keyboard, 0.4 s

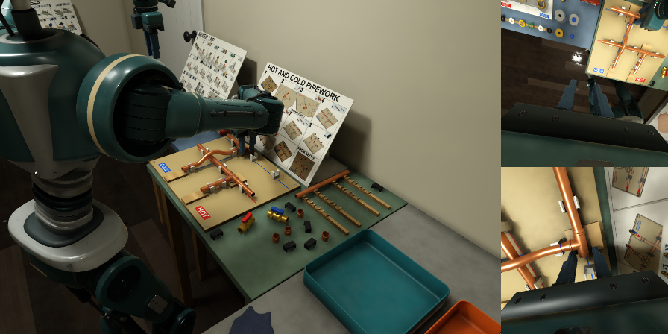R -9 645 1024, -3 100 5, 84 0 54, 30. L -296 320 1059, 0 100 0, 57 0 -82, 30. Base. Camera 683, 0 58 82, 100 -1 0

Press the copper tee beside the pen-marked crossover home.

R> x30
